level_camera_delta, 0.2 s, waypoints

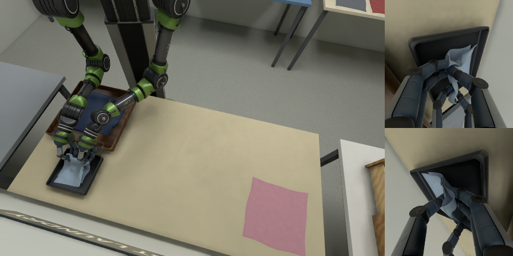R -577 963 330, -2 80 -60, 42 55 72, 0, tips 0 -6 146, 12 6 147, -12 8 147. L -492 960 320, -29 82 -49, -33 -57 -75, 0, tips 0 3 143, 12 -8 144, -12 -7 146. Base. Camera 1016, 3 88 47, 100 -3 0

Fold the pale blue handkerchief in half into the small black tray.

R500502504500500500500t500529481i500477488m500476487 L501503503500500500500t500477485i500513494m500522489 B500500500
